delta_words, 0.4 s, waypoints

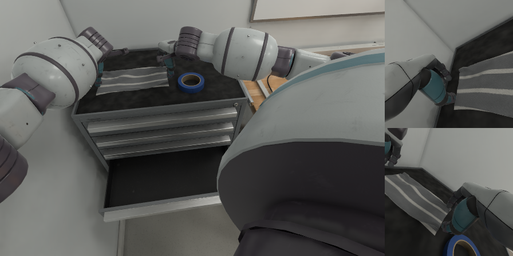R -109 499 748, -17 96 23, -39 -27 88, 46, tips 21 25 153, 30 91 154, 6 91 154. L -403 508 695, -25 97 4, 60 19 -77, 42, tips 21 -27 153, 30 -89 155, 6 -89 154. Camera 1517, 0 77 64, 100 0 0

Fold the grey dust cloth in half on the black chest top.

R left 9 down 25 near 15 close 1t500500500i500499500m500500500 L right 14 down 20 near 3 tipaway 0 open 1t500499500
